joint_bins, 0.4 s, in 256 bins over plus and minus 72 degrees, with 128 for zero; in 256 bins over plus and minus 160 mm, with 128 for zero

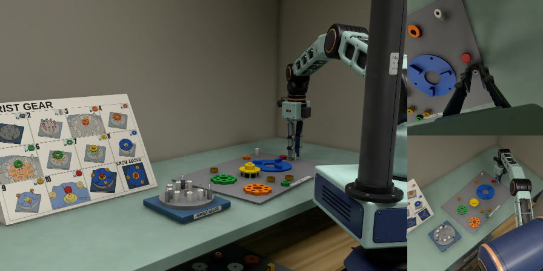R joints 4 67 7 44 -7 69 -36, 713 -11 40, 0 0 -100, 62 -79 0, 22. Torso joints 381. Base. Camera -691 492 386, 97 -12 -19, -12 -99 0

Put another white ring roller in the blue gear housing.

128 127 128 128 128 129 128 18 128 128 128 128
